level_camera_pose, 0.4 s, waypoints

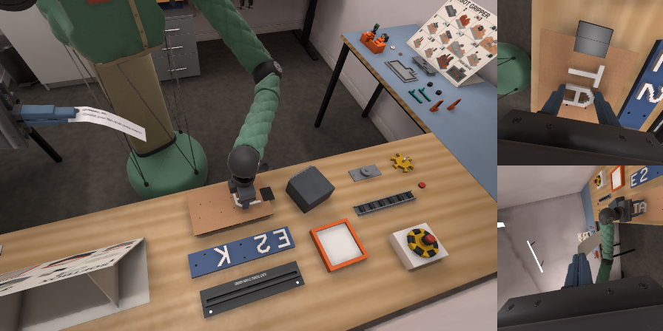R -305 337 330, 94 21 28, -20 98 -6, 0. L 12 770 395, 0 100 0, 29 0 -96, 53. Camera 823, 3 83 56, 100 -4 0
R424584332594521528480598494000 L503693349500600500529500404053

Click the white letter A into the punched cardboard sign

R424584332594520528481598494000 L503693348500600500529500404044
